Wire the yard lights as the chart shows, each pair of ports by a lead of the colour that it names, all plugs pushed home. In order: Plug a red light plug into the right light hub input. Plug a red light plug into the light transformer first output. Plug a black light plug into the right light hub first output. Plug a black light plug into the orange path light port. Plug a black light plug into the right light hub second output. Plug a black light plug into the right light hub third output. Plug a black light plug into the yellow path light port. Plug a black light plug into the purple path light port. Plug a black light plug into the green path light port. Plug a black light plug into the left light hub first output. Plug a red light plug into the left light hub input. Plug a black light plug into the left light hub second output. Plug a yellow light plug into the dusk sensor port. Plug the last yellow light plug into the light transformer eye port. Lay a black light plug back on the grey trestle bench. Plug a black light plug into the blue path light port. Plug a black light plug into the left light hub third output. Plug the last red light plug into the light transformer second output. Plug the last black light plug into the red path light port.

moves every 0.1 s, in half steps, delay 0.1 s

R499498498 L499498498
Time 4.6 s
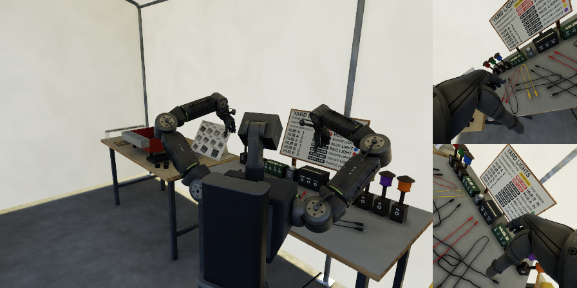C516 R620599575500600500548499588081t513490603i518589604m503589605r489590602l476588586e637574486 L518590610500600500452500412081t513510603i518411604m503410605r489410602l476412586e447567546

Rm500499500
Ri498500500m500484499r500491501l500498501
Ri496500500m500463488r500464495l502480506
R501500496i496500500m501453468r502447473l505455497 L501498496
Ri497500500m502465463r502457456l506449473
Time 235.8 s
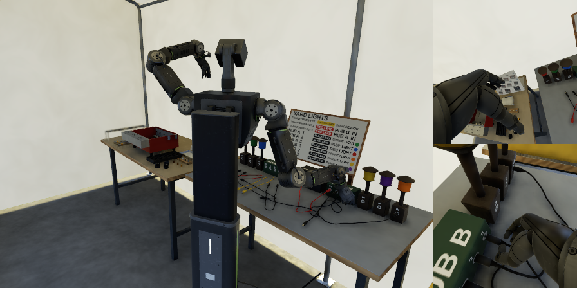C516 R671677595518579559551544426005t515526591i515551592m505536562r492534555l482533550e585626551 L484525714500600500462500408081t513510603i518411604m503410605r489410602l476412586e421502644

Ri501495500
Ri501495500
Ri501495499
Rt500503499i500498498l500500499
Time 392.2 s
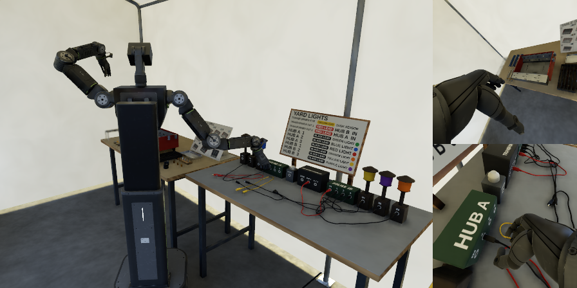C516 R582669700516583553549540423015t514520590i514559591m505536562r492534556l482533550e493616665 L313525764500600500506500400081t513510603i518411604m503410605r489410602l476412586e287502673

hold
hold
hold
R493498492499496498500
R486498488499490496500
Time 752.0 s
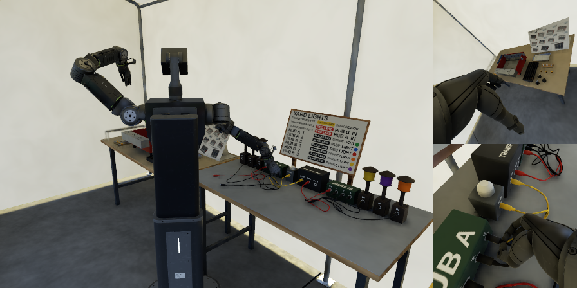C516 R597676686516580558553543427000t515530590i516545592m505538553r492536547l482535543e513593671 L368535692500600500508500400081t513510603i518411604m503410605r489410602l476412586e344512601

Rt499489501i497515500m500499507r500499506l500499504
Rt499493500i498509500m500500505
Rt500497500i500502500r500501503l500500501
Rl501499502
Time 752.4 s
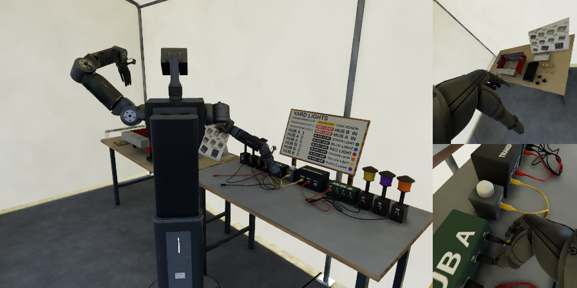C516 R597676686516580558553543427015t514520590i514559591m505536561r492534554l482533548e513593671 L368535692500600500508500400081t513510603i518411604m503410605r489410602l476412586e344512601

R499496498r500500501
R496486495
R493472492
R487460485
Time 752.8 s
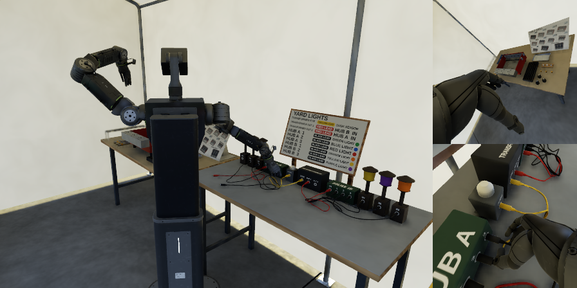C516 R596675686516580558553543427015t514520591i514558592m505537562r492534556l483532550e512591672 L368535692500600500508500400081t513510603i518411604m503410605r489410602l476412586e344512601

R485456486
R488468487
hold
hold
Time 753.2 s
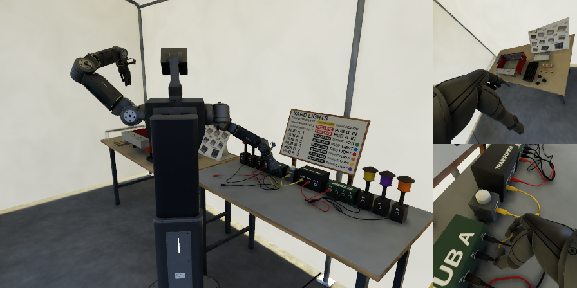C516 R594669684516580558553543427015t514520591i514558592m505537562r492534556l483532550e509588673 L368535692500600500508500400081t513510603i518411604m503410605r489410602l476412586e344512601

hold
hold
hold
Re507490502
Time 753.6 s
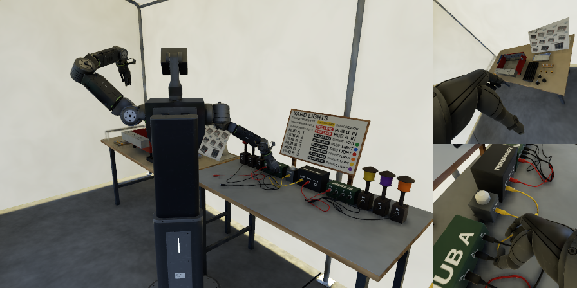C516 R594669684516580558553543427015t514520591i514558592m505537562r492534556l483532550e509588673 L368535692500600500508500400081t513510603i518411604m503410605r489410602l476412586e344512601

Re528458510
R501498497e555424514
Re577404511
Re589404501
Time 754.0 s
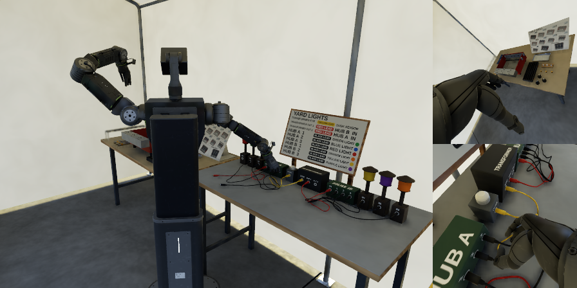C516 R594668684516580558553543427015t514520591i514558592m505537562r492534556l483532550e513582675 L368535692500600500508500400081t513510603i518411604m503410605r489410602l476412586e344512601

Re589414491
R497500499e581430483 Le501500504
R491498499498498501500e549456489
R484496497496494499500e508478498
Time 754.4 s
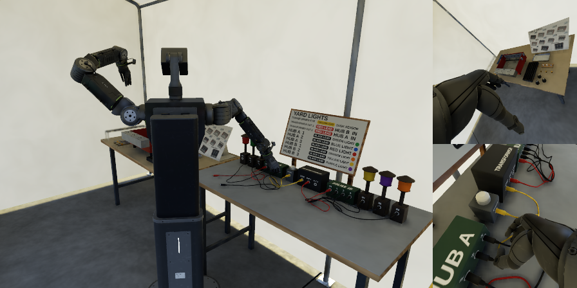C516 R594669684516579559553543427015t514520591i514558592m505537562r492534556l483532550e527567674 L368534692500600500508500400081t513510603i518411604m503410605r489410602l476412586e344512601

R472492492492490496500e464500511
R459488490491484492500e430514518 Le501496502
R446488490488480489500e399526519
R434484491488474487500
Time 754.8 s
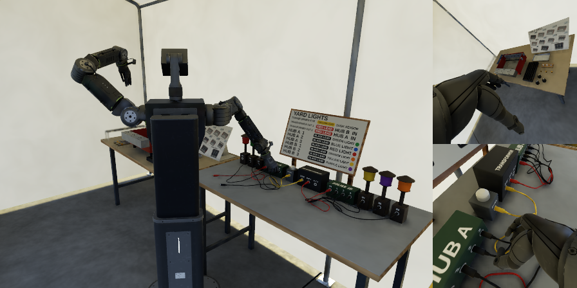C516 R590668683515581556558539428015t514520591i514558592m505537562r492534556l483532550e523566675 L368535692500600500508500400081t513510603i518411604m503410605r489410602l476412586e344513601

R428488491485472486500
R428486491487468485500e380536498
R433490494489466487500e392532490
R439494498492464488500e407532485
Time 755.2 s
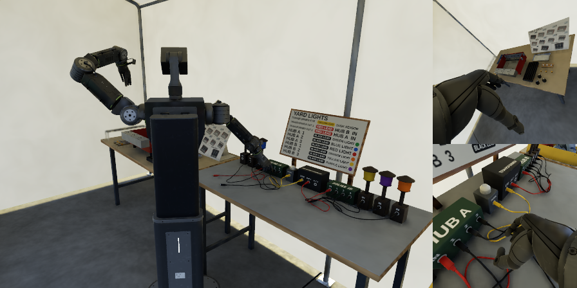C516 R578665682512585552572528436015t514520591i514558592m505537562r492534556l483532550e502572677 L368535692500600500508500400081t513510603i518411604m503410605r489410602l476412586e344511601

R444498503493464490500e416532480
R447500506495464491500e426532477
R450500507495464491500e433530475
R452500509497464490500e440528475
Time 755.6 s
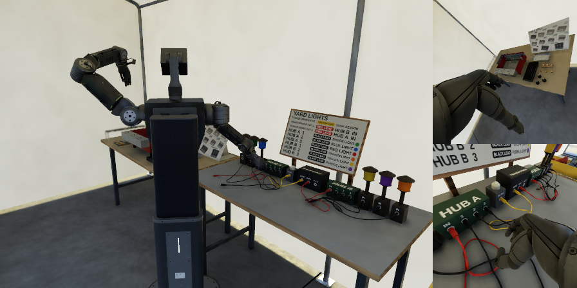C516 R568665682507587550586520453015t514520591i514558592m505537562r492534556l483532550e486577674 L368535692500600500508500400081t513510603i518411604m503410605r489410602l476412586e344512601

R454500508497464490500e446524475
R454500508499464492500e454518479
R457498509499462492500e469502487
R461500508499462492500e484490495
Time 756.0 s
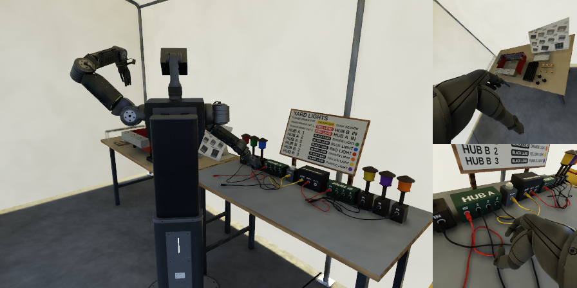C516 R558665684500587549596514475015t514520591i514558592m505537562r492534556l483532550e475582669 L368535692500600500508500400081t513510603i518411604m503410605r489410602l476412586e344512601

R463498510500462494500e494482502
R463500510500464494500e499482503
R463500510500464494500e499486503
R465500509502462493500e499492503
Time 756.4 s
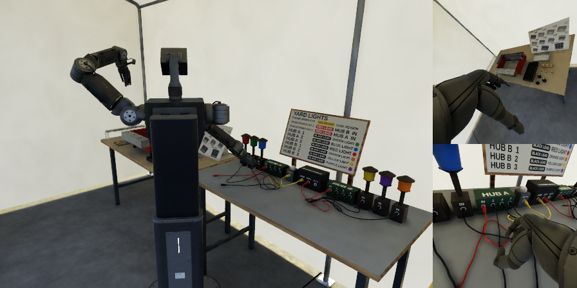C516 R551665686494588548599510494015t514520591i514558592m505537562r492534556l483532550e474579669 L368535692500600500508500400081t513510603i518411604m503410605r489410602l476412586e344512601

R465502509503462495500e501498502
R467504508503462495500e503500501
R467504508501462497500e507500502
R469504508501462497500e509500503
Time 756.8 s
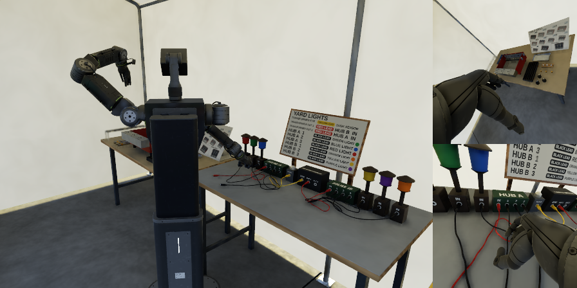C516 R544665688486588546598505520015t514520591i514558592m505537562r492534556l483532550e473578669 L368535692500600500508500400081t513510603i518411604m503410605r489410602l476412586e344512601

R469504508501462497500e513498507
R469502508503462497500e515496508
R466502506502462499500e518494509
R464504505502462499500e519492509
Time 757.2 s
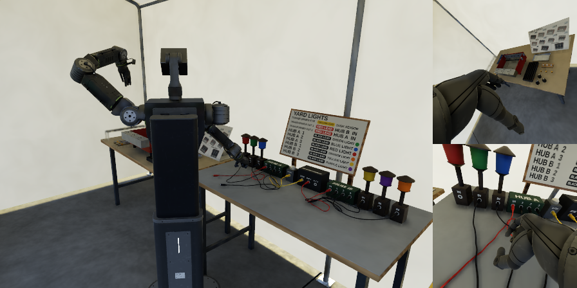C516 R539666689479588543592503539015t514520591i514558592m505537562r492534556l483532550e475578670 L368535692500600500508500400081t513510603i518411604m503410605r489410602l476412586e344512601

R464504505502462499500e522492510
R464506505502462499500e524492511
R466506506503462501500e526494511
R466506506503462501500e529494512
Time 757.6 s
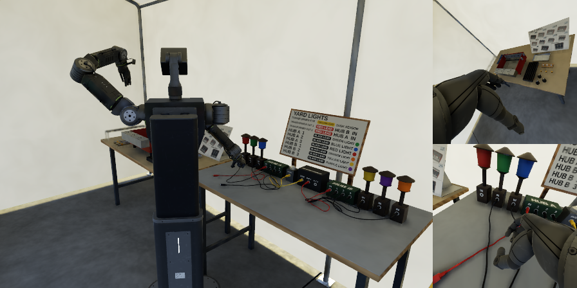C516 R532667690470588538581502559015t514520591i514558592m505537562r492534556l483532550e478577671 L368535692500600500508500400081t513510603i518411604m503410605r489410602l476412586e344512601

R469508508503462501500e531494511
R469510508502462499500e531494511
R467512508502462499500e530496509
R467514508502462499500e527502506
